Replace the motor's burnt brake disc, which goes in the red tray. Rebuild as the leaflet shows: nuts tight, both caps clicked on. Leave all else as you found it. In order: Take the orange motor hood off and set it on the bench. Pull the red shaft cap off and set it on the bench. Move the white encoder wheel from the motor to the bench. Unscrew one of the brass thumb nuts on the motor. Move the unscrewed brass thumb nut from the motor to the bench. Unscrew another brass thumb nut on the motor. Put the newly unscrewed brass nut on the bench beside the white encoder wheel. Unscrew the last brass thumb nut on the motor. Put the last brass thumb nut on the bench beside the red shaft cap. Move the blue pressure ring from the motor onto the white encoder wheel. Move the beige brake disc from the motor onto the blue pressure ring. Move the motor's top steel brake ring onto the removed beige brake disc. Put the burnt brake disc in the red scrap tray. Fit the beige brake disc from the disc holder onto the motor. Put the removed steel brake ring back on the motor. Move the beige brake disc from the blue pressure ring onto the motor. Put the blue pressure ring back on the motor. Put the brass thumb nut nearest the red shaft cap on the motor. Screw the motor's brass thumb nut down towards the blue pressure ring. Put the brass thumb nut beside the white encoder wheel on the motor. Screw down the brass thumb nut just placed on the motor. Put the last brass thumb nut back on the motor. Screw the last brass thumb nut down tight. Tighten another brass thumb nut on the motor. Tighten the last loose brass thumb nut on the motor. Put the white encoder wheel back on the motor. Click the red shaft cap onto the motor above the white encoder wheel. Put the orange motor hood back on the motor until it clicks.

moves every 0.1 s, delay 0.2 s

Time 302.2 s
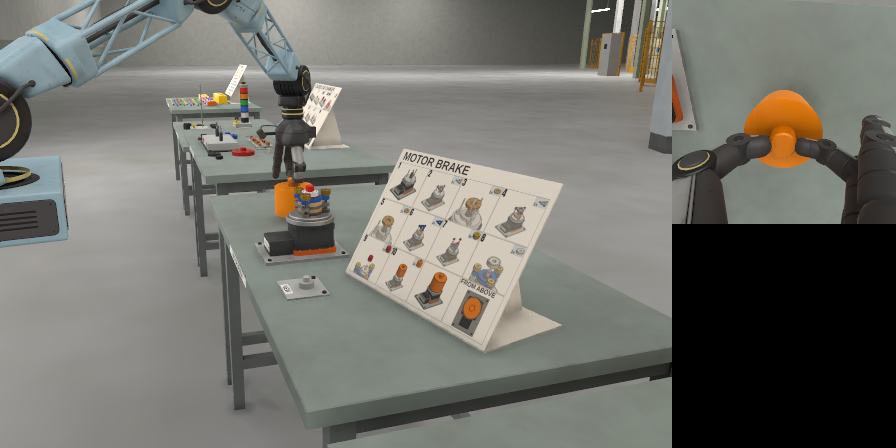C516 R471589665500600500472500596026t500473657i530608671m500523659r470608670e431465571

R508452467
R511452457
R511455452
R510459447e497462454
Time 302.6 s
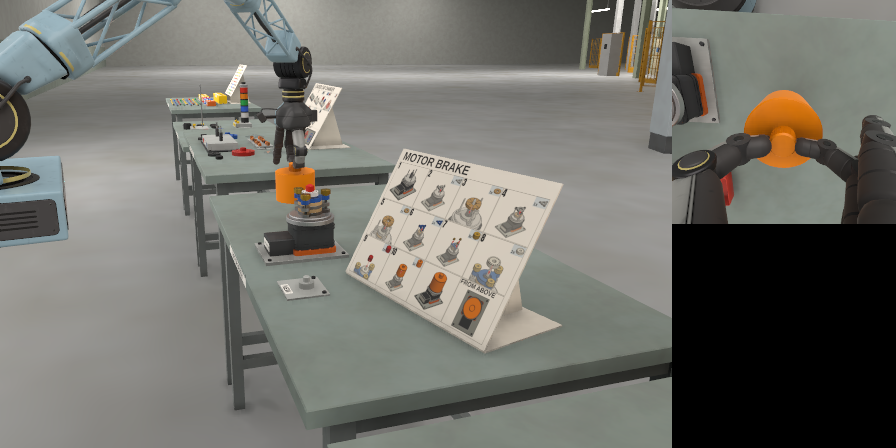C516 R474573655500600500472500596026t500473657i530608671m500523659r470608670e429450559

R510462444e495464453
R512465442
R513468442
R514473440
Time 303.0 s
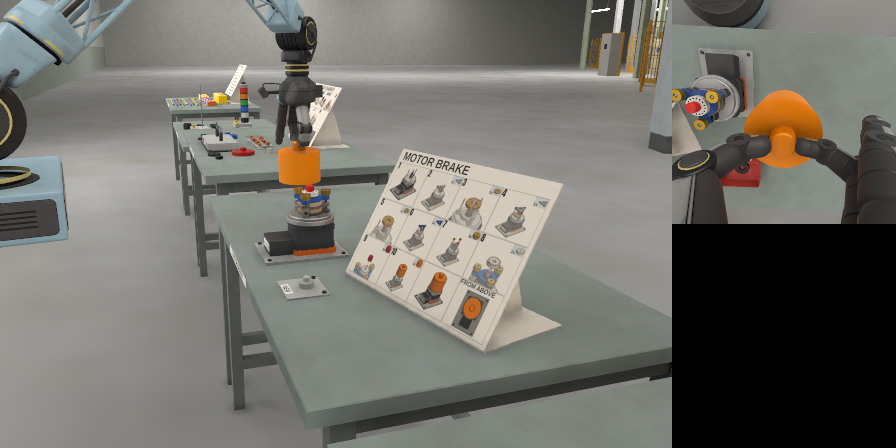C516 R477558637501600500472500596026t500473657i530608671m500523659r470608670e427438544

R514479439
R513490443
R510502453
R506512469
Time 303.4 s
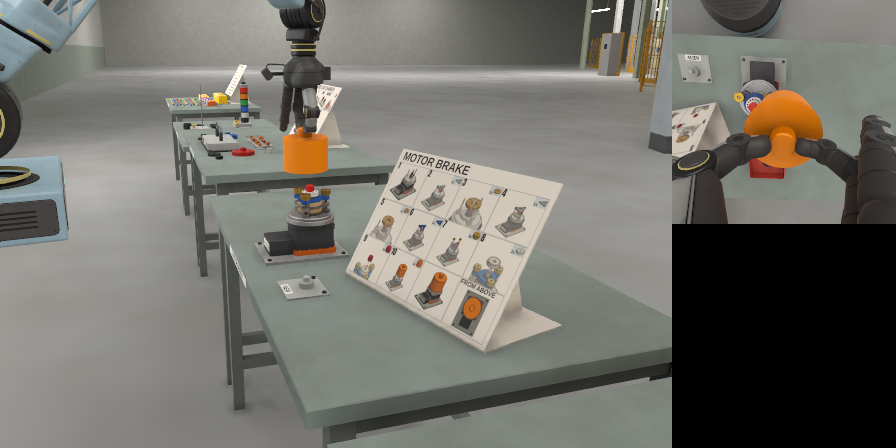C516 R482546609500600501472500596026t500473657i530608671m500522659r470608670e421424524

R503515485
R500511495
hold
hold
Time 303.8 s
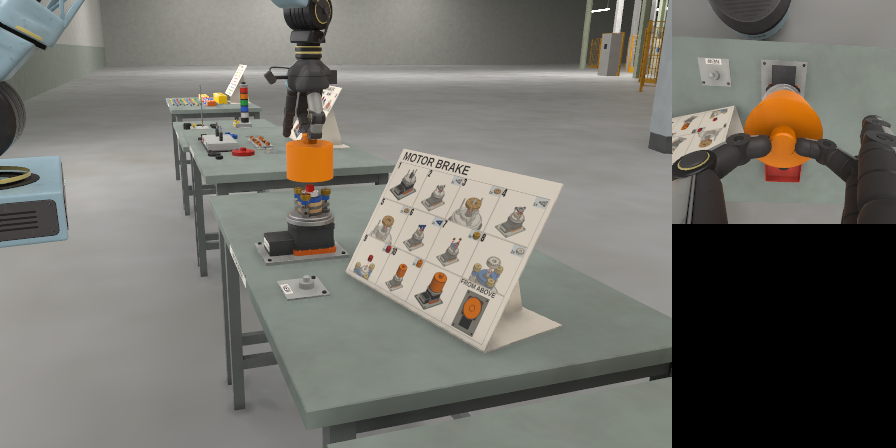C516 R484550598500600500472500596026t500473657i530608671m500522659r470608670e421423520

hold
R501508501499499500500
R501518500
R500526500499500500500
